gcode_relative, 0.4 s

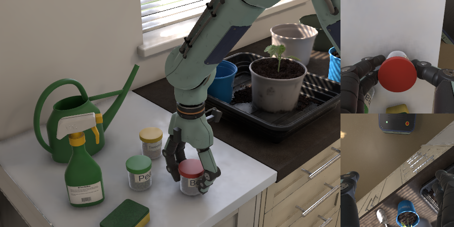R 531 29 309, 0 0 -100, 0 100 0, 152, tips 0 -92 177, 15 90 178, -15 90 178. L 323 635 32, 1 0 -100, -71 -71 0, 49, tips 0 38 176, 15 -33 178, -15 -33 178. Camera -449 607 654, 86 8 -50, 8 -100 -3

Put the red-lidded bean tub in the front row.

T2 G91 G1 X0.0 Y0.0 Z0.0 A0.0 B0.0 C0.0 S75.1
T2 M100 (thumb) 0.0 13.4 0.0
T2 M100 (index) 0.0 -14.8 0.1
T2 M100 (middle) 0.0 -14.7 0.1
